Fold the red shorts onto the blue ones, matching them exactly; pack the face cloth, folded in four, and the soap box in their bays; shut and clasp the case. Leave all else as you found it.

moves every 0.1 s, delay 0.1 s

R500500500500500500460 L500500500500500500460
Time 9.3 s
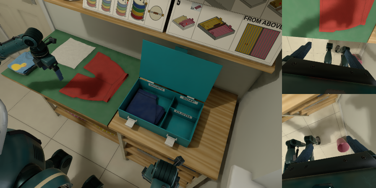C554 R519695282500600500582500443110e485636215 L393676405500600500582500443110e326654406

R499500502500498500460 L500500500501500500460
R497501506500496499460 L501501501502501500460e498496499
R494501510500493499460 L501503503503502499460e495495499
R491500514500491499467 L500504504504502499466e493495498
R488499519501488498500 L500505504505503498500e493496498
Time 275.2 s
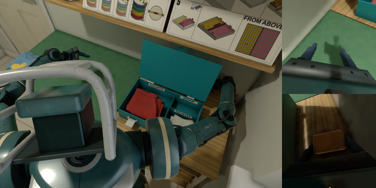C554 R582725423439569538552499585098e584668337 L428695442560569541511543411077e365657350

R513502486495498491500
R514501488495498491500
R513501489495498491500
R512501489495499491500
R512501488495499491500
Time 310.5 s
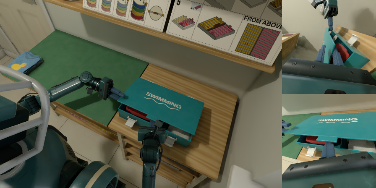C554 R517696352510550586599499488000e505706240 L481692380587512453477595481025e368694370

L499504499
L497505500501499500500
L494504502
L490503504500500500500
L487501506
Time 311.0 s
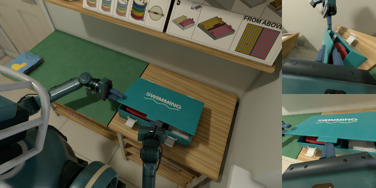C554 R517696352510550586599500488000e505706240 L479694380588512454477596482024e366694369

L486499507
L486498507
L486498507
L486498507
L488497507
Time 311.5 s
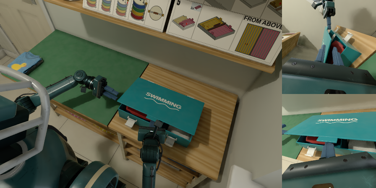C554 R517696352510550586599500488000e505706240 L472693384588513454477595482024e361694369

L490498506
L493498504
L495499503
L497499502
hold
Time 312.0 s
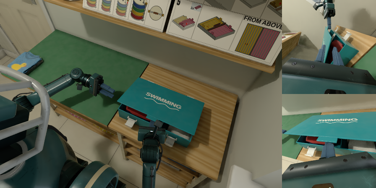C554 R517696352510550586599499488000e505706240 L468692386588512454477595482024e358693369

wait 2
R500501500
R500502499
R500505499
R500506499
R500507498
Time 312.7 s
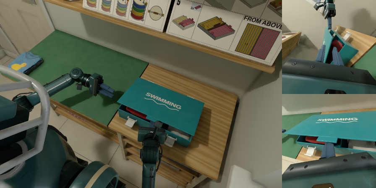C554 R516698351510550586599499488000e504706238 L468692386588512454477595482024e358693369

R500508498500500501500
R500509498e493502496
R499509499
R499509499
R498509499
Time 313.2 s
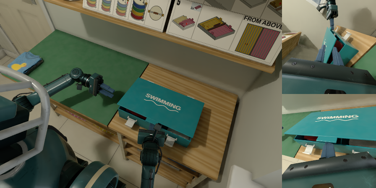C554 R516702351510550586599500488000e501707236 L468692386588512454477595482024e358693369

R499508499
R499508500
R500509499
R499509499
R499509499
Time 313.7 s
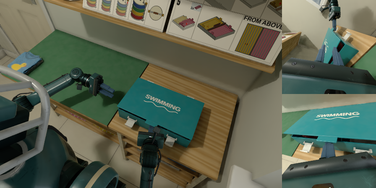C554 R516707350510550586599500488000e499707233 L468692386588512454477595482024e358693369

R500509499
R500510499
R500509499
R500509499
R500508499
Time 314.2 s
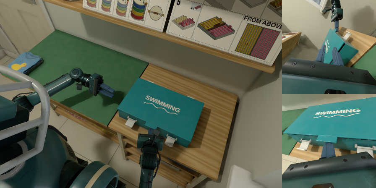C554 R516712350510550586599500489000e497706231 L468692386588512454477595482024e358693369

R500507499
R500506500
R500505500
R500504500
hold
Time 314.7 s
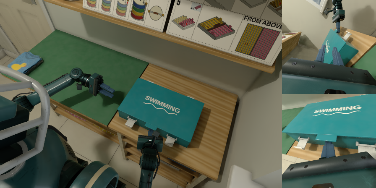C554 R516715349510550586599500488000e496706231 L468692386588512454477595482024e358693369

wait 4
R500500501
hold
hold
hold
R500502498
R501505497500501500500
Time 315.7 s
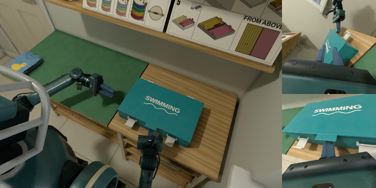C554 R516715350510550586599500488000e496706231 L468692386588512454477595482024e358693369

R502509495499503500500
R502511492499504500500
R504513489500504500500
R507514487500505500500
R510513486500507500500
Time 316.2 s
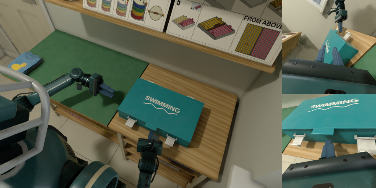C554 R517720346514550585599500484000e492706228 L468692386588512454477595482024e358693369

R512511485500508500500
R514508486500508499500
R516505487500508500500
R518504488500509500500
R519503488500508500500
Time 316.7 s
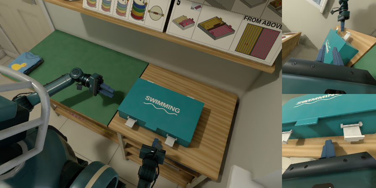C554 R524725338527550582595500469000e483705223 L468692386588512454477595482024e358693369

R520502489500507500500
R519501490500506500500
R517500491500505500500
R514500492500505500500
R511500494
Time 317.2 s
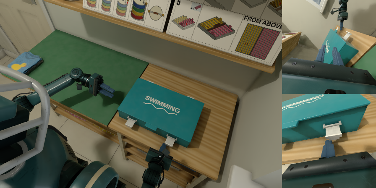C554 R534726333536550579591500458000e481705222 L468692386588512454477595482024e358693369

R508500496500502500500
hold
R501500500500501500500
hold
hold
